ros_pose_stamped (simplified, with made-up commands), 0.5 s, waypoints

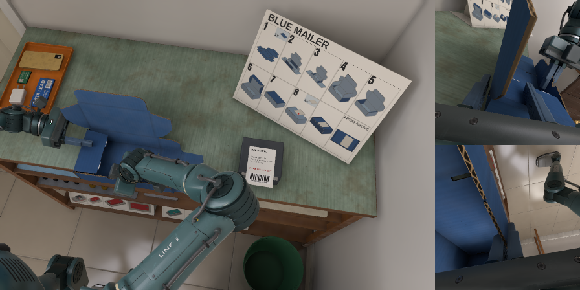R 398 -83 35, -1 43 -90, -100 -5 -1, 3. L 511 33 74, 9 -97 -24, -98 -14 17, 56. Base. Camera 156 -402 984, 40 7 -92, 19 -98 1
right_pose: {position: {x: 0.3977, y: -0.0827, z: 0.0346}, orientation: {x: -0.706, y: 0.673, z: 0.156, w: 0.156}}
right_gripper: {position: 0.0026}
left_pose: {position: {x: 0.5112, y: 0.0329, z: 0.0740}, orientation: {x: 0.627, y: -0.477, z: 0.418, w: 0.451}}
left_gripper: {position: 0.0563}
base: {forward: 0.0000, left: 0.0000, turn_left: 0.000}

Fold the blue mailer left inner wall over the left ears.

right_pose: {position: {x: 0.3974, y: -0.0829, z: 0.0322}, orientation: {x: -0.707, y: 0.673, z: 0.156, w: 0.152}}
right_gripper: {position: 0.0000}
left_pose: {position: {x: 0.5155, y: 0.0384, z: 0.0709}, orientation: {x: 0.661, y: -0.459, z: 0.434, w: 0.403}}
left_gripper: {position: 0.0827}
base: {forward: -0.0002, left: 0.0001, turn_left: 0.000}
